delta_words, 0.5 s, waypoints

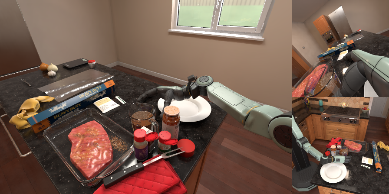R 8 404 557, -70 44 -56, -63 0 78, 115, tips 19 -21 143, 27 133 145, 5 134 145, -16 134 141. Camera 485, -1 53 85, 100 3 0

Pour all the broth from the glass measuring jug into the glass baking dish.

R left 3 down 4 near 3 tipaway 0i500501499m500500500
